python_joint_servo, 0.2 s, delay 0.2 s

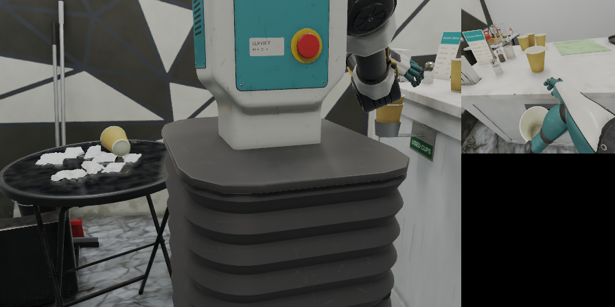R joints 46 34 63 -20 -78 113, 575 -658 956, 59 -31 -74, -45 -89 1, 96, tips 14 -35 108, 21 129 108, 4 126 111, -14 119 111, -31 107 99. Torso joints 283. Base. Camera -633 213 1119, 93 -24 -29, -25 -97 -1
arm.servo_j([0.805, 0.593, 1.101, -0.347, -1.360, 1.977])
arm.gripper.move(0.096)
arm.move_thumb(0.014, -0.035, 0.108)
arm.move_index(0.021, 0.129, 0.108)
arm.move_middle(0.004, 0.126, 0.111)
arm.move_ring(-0.014, 0.119, 0.111)
arm.move_little(-0.031, 0.107, 0.099)
torso.move(0.283)
base.move(0.000, 0.000, 0.000)

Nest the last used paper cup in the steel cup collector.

arm.servo_j([0.806, 0.592, 1.097, -0.348, -1.359, 1.977])
arm.move_thumb(0.015, -0.037, 0.106)
arm.move_index(0.021, 0.130, 0.107)
arm.move_middle(0.004, 0.130, 0.108)
arm.move_ring(-0.013, 0.131, 0.104)
arm.move_little(-0.030, 0.126, 0.083)
base.move(0.001, -0.001, 0.002)
